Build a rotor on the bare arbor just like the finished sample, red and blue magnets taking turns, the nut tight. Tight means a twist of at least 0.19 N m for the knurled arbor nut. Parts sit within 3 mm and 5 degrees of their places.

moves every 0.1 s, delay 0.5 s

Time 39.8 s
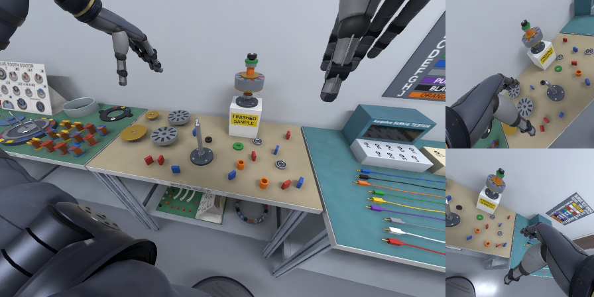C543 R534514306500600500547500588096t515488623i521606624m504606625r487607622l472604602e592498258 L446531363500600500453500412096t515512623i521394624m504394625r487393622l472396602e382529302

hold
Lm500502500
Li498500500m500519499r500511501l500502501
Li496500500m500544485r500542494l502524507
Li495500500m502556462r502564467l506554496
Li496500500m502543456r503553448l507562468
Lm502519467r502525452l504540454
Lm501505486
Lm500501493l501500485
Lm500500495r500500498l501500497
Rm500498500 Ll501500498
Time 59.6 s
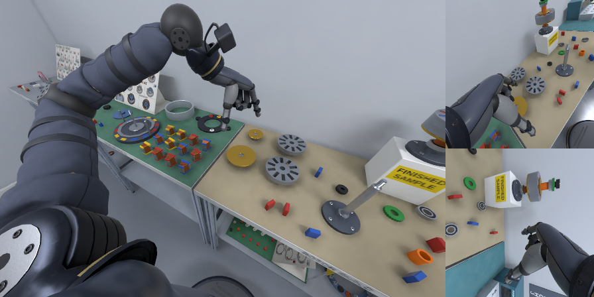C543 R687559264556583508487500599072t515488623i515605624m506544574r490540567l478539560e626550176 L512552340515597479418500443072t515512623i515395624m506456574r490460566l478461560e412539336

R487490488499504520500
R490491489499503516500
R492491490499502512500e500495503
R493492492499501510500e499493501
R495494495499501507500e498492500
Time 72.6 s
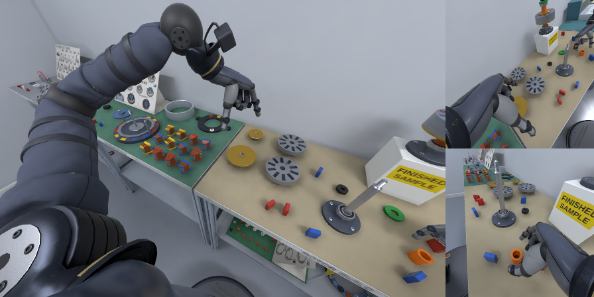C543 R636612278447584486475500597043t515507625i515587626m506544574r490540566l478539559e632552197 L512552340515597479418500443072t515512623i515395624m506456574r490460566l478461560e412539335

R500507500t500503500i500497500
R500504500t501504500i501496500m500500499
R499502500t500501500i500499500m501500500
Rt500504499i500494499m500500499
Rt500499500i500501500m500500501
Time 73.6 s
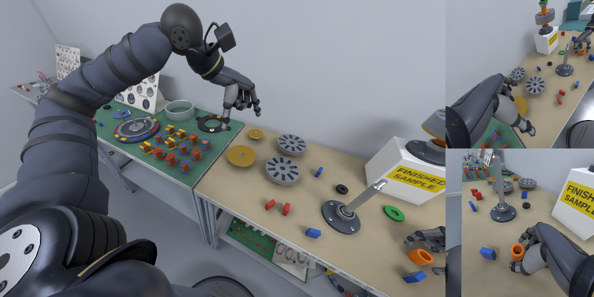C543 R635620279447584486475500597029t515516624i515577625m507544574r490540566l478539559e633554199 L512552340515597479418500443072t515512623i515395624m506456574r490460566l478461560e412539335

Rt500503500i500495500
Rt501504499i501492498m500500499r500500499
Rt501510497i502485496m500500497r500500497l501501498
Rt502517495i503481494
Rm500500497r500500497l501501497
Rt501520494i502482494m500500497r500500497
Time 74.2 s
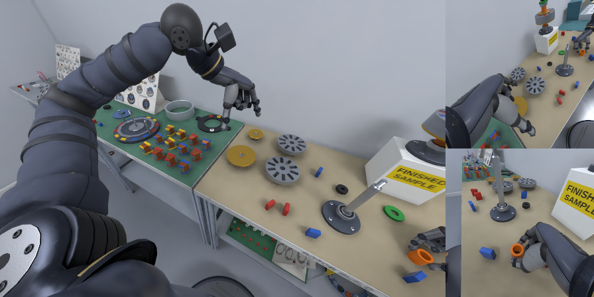C543 R635620279447584486475500597015t515525625i515568626m506543575r490540566l478539559e633554199 L512552340515597479418500443072t515512623i515395624m506456574r490460566l478461560e412539335

R500498500t501519495m500500497l500500498
R500487500i502481494m500500497r500500497l500500498
R500473501m500500497l500500498
R497458503e499487492 Le500500500
R493446505500501500500m500500497r500501497l500501498
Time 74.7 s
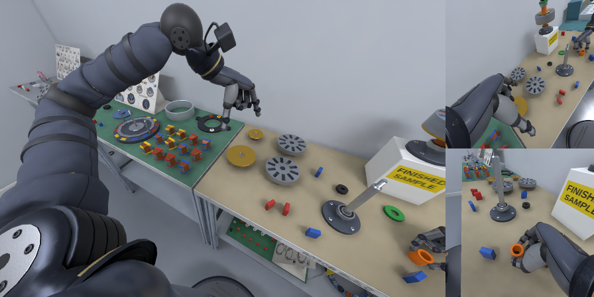C543 R635621279447584486475500597014t515525624i516565625m506544571r490540563l479540557e633554199 L512552340515597479418500443072t515512623i515395624m506456574r490460566l478461560e412539335

R487440510
R481441513499502501500m500500497l500501498
R476445517
R471449521500501501500m500501498r500501499l500501498
R466454526e501484514
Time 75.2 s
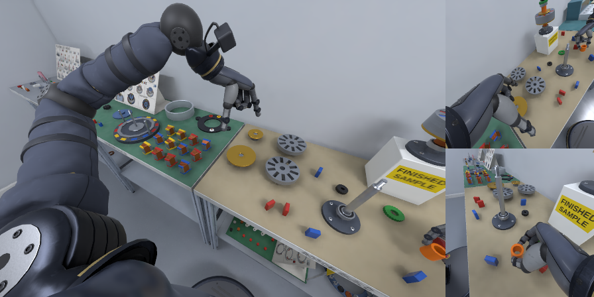C543 R635607280447584486475500597014t515526624i515565625m507544567r490540560l479540554e632551196 L512552340515597479418500443072t515512623i515395624m506456574r490460566l478461560e411539336

R461461530e501482519
R457471534500499500500r499501499e501483526
R456481535500498500500e500485530
R463492530500498500500
R474500522501498499500
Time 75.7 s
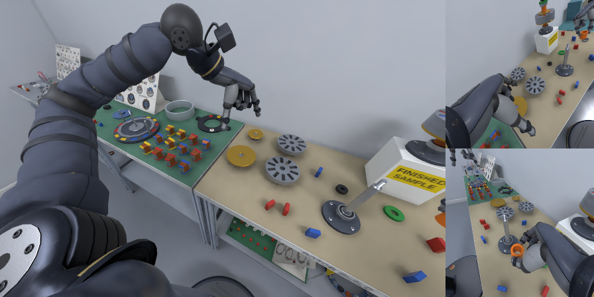C543 R622576289446583488478500598014t515526624i515565625m507544563r490542557l478542551e632546196 L512552340515597479418500443072t515512623i515395624m506456574r490460566l478461560e412539336

R487502511501499500500
hold
hold
hold
R499502500
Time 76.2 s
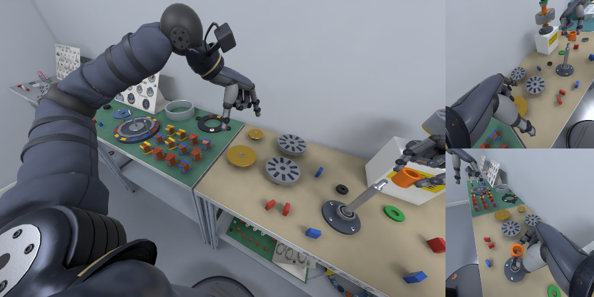C543 R601565306448584486475501597014t515526624i515565625m507545563r489543556l478542551e632537210 L512552340515597479418500443072t515512623i515395624m506456574r490460566l478461560e412539335

R499505501
R499508500
R500510500
R500513500
R500514500
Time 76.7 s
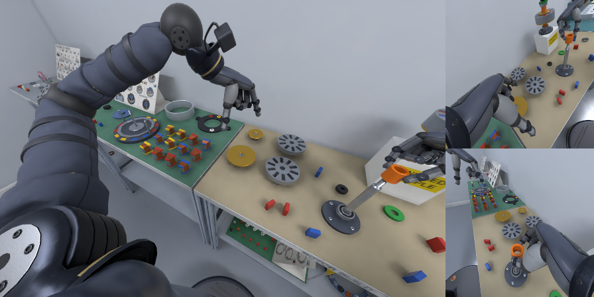C543 R599565308447584486475500597014t515526624i515565625m507545563r489543556l478542551e632537213 L512552340515597479418500443072t515512623i515395624m506456574r490460566l478461560e412539336

R500515500
R500515500
R500518499
R500523499e501505499
R500528500e501506500
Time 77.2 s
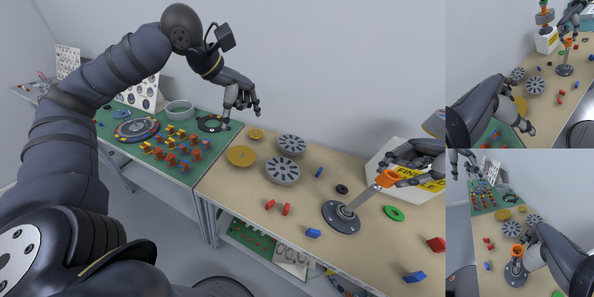C543 R599571308447584486475500597014t515526624i515565625m507545563r489543556l478542551e632538213 L512552340515597479418500443072t515512623i515395624m506456574r490460566l478461560e412539336

R500531500e501509501
R500534500e501511502
R500535500e501511502
R500534500e500509503
R501533500 Le501501500
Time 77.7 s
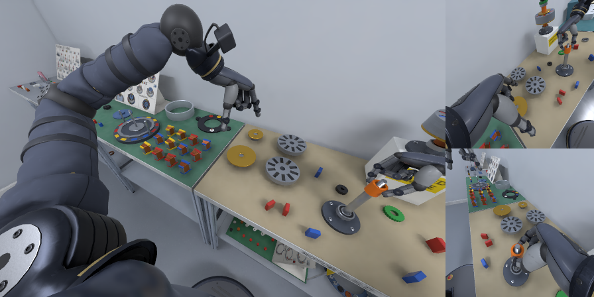C543 R599582308447584486475500597014t515526624i515565625m507545563r489543556l478542551e633542212 L512553340515597479418500443072t515512623i515395624m506456574r490460566l478461560e412540335

R501528500
R500524500
R500516500
R501506500
R500501500
